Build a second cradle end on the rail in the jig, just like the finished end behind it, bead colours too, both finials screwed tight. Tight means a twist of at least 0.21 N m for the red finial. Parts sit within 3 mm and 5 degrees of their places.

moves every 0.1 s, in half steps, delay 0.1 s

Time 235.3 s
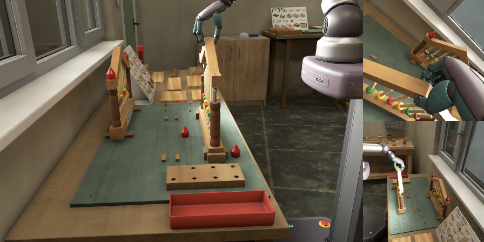C521 R523534540501600500400501495024t515526624i522565625m504565625r487565621l473561609e633469572

hold
hold
R502502498
R500508498
R500512498
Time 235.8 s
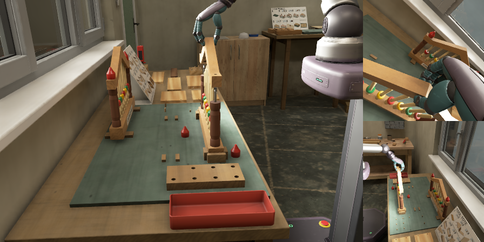C521 R523534540501600500400501495024t515526624i522565625m504565625r487565621l473561609e633470573

R500512498
R502510498
R502508498
hold
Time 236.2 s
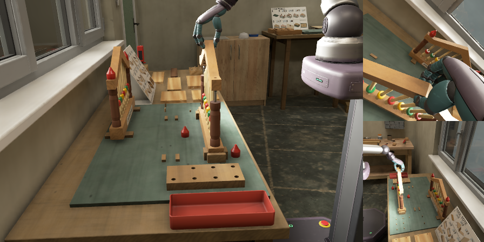C521 R523537540501600500400501495024t515526624i522565625m504565625r487565621l473561609e632470573

hold
hold
R500492500
R500484498
R500476498
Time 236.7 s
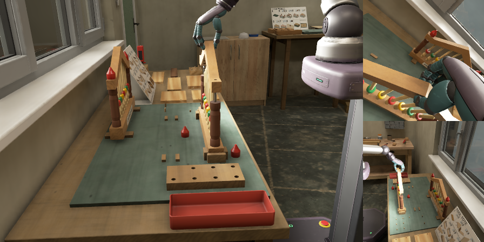C521 R523537540501600501400501495024t515526624i522565625m504565625r487565621l473561609e632470573

R502472498498500502500
R504478500496500502500
hold
R504498500
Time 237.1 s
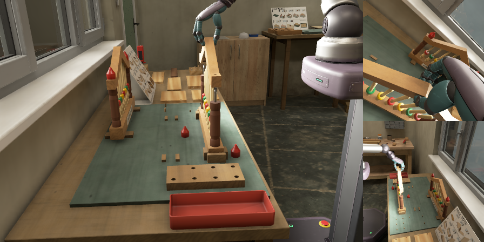C521 R523534540500600500400500495024t515526624i522565625m504565625r487565621l473561609e633470573

R504506498
R504508498
hold
hold
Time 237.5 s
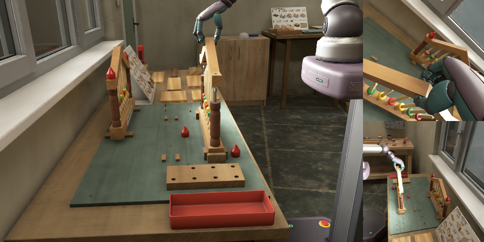C521 R523534540500600499400500495024t515526624i522565625m504565625r487565621l473561609e634471574

hold
R502492498502502500500i498482494r501498500
R500488498
R500494498504502500500
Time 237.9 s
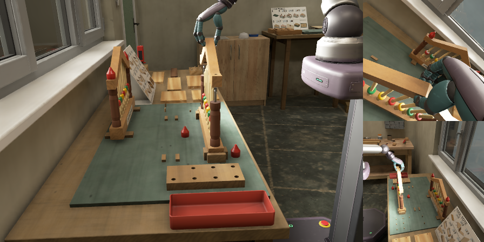C521 R523535540500600499400500495024t515526624i522565625m504565625r487565621l473561609e634471573

R500504498
hold
hold
hold
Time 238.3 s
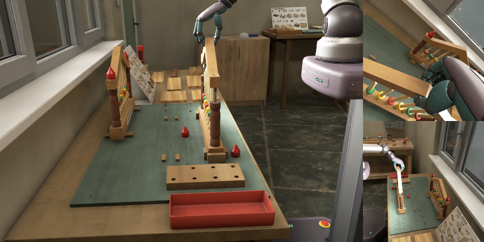C521 R523535540500600500400500496024t515526624i520565625m504565625r488565622l473561609e633470573

R502498498
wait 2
R502492498500496500500
R502488498
R502492498500496500500
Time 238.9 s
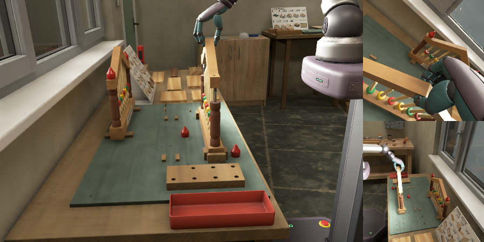C521 R523535540500600500400500495024t515526624i520565625m504565625r488565622l473561609e633470573

R500500498
R500504498
hold
hold
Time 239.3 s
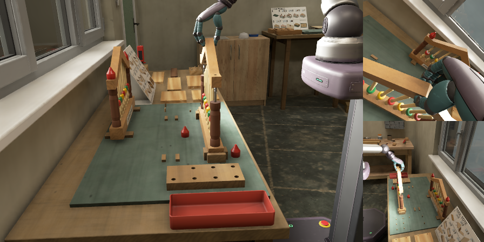C521 R523535539500600500400500494024t515526624i520565625m504565625r488565622l473561609e633471573

hold
R502502500
R502506500e498496498
R500508500e498496498
R500510500e496498498
R500510500e496500500
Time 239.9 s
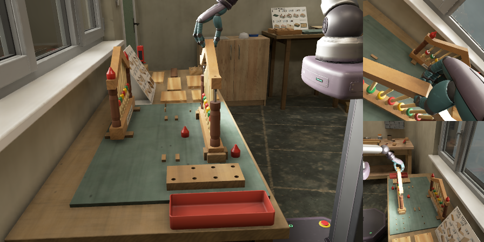C521 R523536540500600500400500494024t515526624i520565625m504565625r488565622l473561609e633470573

R502510498
R502506498
hold
hold
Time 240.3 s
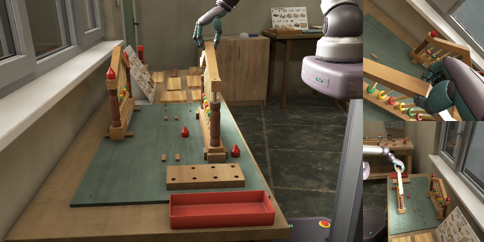C521 R523538540500600500400500494024t515526624i520565625m504565625r488565622l473561609e632470573

hold
R502508498
R504520498
R504528498
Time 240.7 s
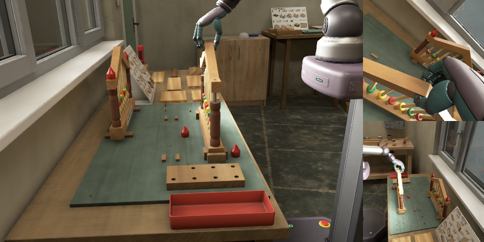C521 R523539540500600500400500494024t515526624i520565625m504565625r488565622l473561609e632471573

R504528498
R502522498502498500500
R502518496
R502514498
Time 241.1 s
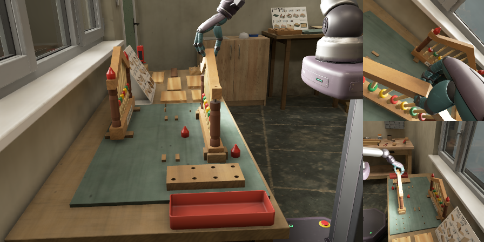C521 R523544540500600501400500493024t515526624i520565625m504565625r488565622l473561609e631471574

R502514498
R502514500
R502514498
hold
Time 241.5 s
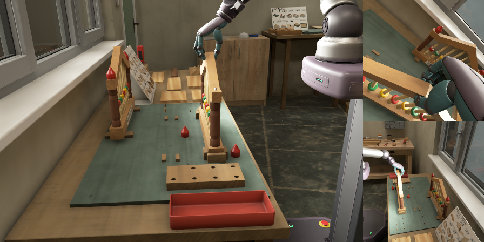C521 R523547540500600501400500493024t515526624i520565625m504565625r488565622l473561609e630472575

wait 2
R502502498t500515496i500491497m500495498r500499500
Rt501500500i500499500m500499500r500499500
Rt500498500i500502500m500502500r500502500l500502500
Rt500496500i500504500m500504500r500505500l500505500
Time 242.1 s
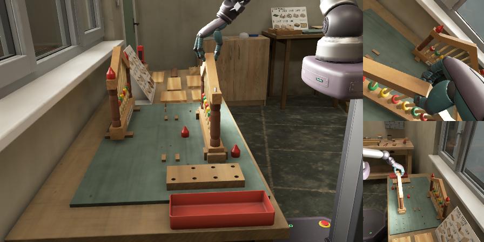C521 R523548540500600501400500493025t515525624i520565625m504565625r488565622l473561609e630472575

R502502498t500492500i500510500m500510500r500509500l500514500
Rt500488500i500516500m500515500r500511500l500516501
Rt500492500i501511500m500511500r500511500l500515500
Rl500509500
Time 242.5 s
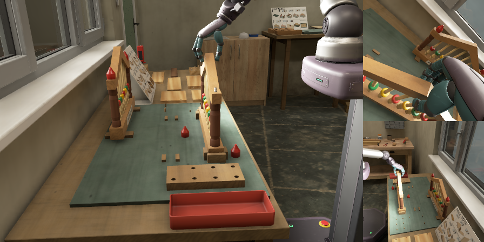C521 R524548539500600501400500493044t515517624i520576626m504575626r488574622l473574610e630472575

Ri501500500
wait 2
Rt500501500
R502488500
R502470500
